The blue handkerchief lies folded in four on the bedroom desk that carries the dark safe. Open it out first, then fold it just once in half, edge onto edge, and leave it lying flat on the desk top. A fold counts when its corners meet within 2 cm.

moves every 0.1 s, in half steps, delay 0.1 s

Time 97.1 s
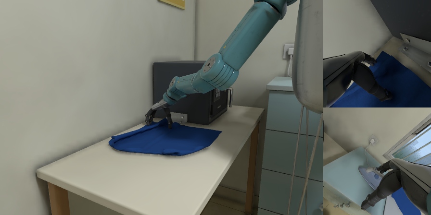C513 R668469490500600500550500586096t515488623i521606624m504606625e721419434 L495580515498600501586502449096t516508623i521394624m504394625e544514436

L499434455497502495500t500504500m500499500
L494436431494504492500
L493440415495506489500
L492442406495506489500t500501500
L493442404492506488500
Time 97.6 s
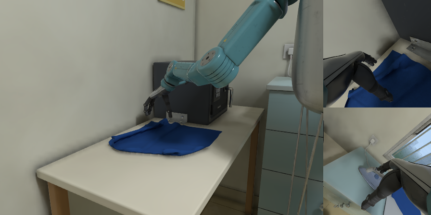C513 R668469490500600500551500586096t515488623i521606624m504606625e721419434 L495564502503600498585497447096t516512623i521394624m504394625e539509421

L493442404492506488500
L492442406492506488500
L494444405492506488500
L494446402492506488500e512466436
L496454399492506488500e522472437
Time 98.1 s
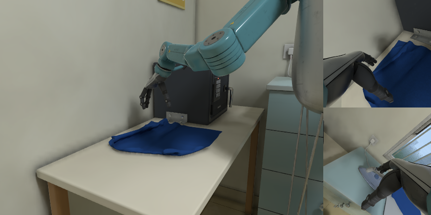C513 R668469490500600500551500586096t515488623i521606624m504606625e721419434 L493549477512599492581486443096t516512623i521394624m504394625e537498400

L499462399493508490500e531480443
L502466397493508490500e542498455
L503468394492508491500e546504461
L503470394490508490500e543510471
L503470394490508490500e541514482
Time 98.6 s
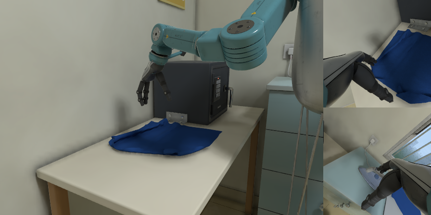C513 R668469490500600500551500586096t515488623i521606624m504606625e721419434 L494538450519597485575476439096t516512623i521394624m504394625e547495386

L504472396492506488500e538520491
L504470396492506491500e529518497
L504470396492508491500e523518501
L503472401492508491500e512514504
L502484436493504493500e503508505
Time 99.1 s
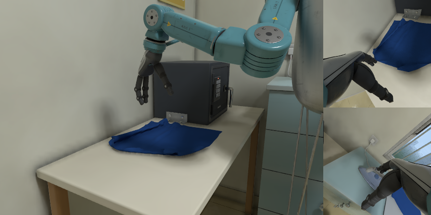C513 R668469490500600500550500586096t515488623i521606624m504606625e721419434 L495530423525594477569466436096t516512623i521394624m504394625e556499383

hold
L499500498
hold
L500500500500500500500
hold
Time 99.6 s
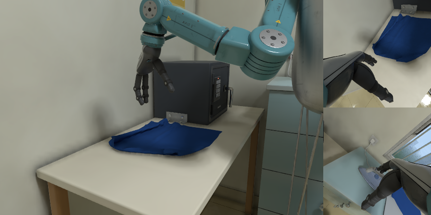C513 R668469490500600500550500586096t515488623i521606624m504606625e721419434 L495528414527593474566462435096t516512623i521394624m504394625e557500384

hold
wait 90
L500526510503496505500t500492502i500506502m500502500e516532523
L500552522508492512500t500487502i500513502m500508500e534562547
L502564528512490514500t500484501i500516501m500512500e545574563
L504562527510492515500t499488500m500512500e546566568
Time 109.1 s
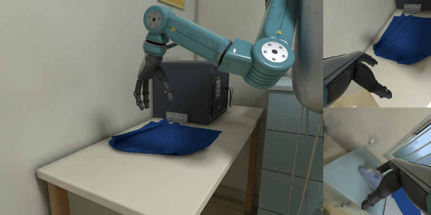C513 R668469490500600500550500586096t515488623i521606624m504606625e721419434 L495535417524595479570468436087t516503625i521404626m504399625e560506388

L502564525510492515500t499490500i500510500m500512500e548560574
L502564525510490515500t500489500i500512500m500512500e547554577
L502564528510490515500t500487500i500512500m500512500e547548579
L502564528510490515500t500489500i500511500m500512500e545540583
L502564525510490515500t500491500i500512500m500512500e544532586
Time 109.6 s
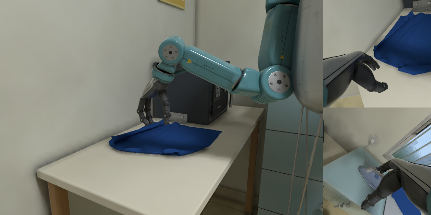C513 R668469490500600500550500586096t515488623i521606624m504606625e721419434 L495551424513599490579484440049t515485625i521422626m504418626e572522407

L502564525510492515500t500491500i500506500m500512500e540524587
L502562525510492515500t500492500i500506500m500506500e535518587
L502560525509490513500t500496500m500506500e528512580
L501538516t500497499i500504499m500502499e518506551
L502514506t501488496i500510497m500506498e506502520
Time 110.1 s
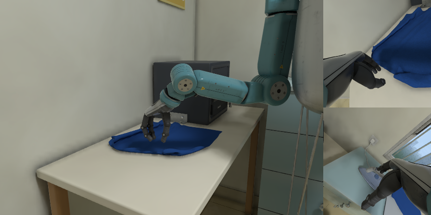C513 R668469490500600500550500586096t515488623i521606624m504606625e721419434 L495567431501600500584499446026t515474625i521433626m504432626e582527429

Lt500499500i501500500m500501500
L500500500501500502500i500497501
Lm500499501
L500500500500500500500
L506502501500508500500e498500501
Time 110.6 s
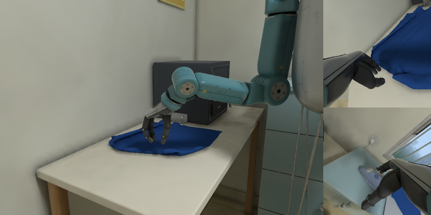C513 R668469490500600500551500586096t515488623i521606624m504606625e721419434 L495568431500600500585500447023t515472624i521434625m504433625e583528432

L515508504500524500500e498500501
L522514507500534500500e498498494
L524514508500538500500e497498488
L523514506500540500500e495500486
L521516505500540500500e491500487
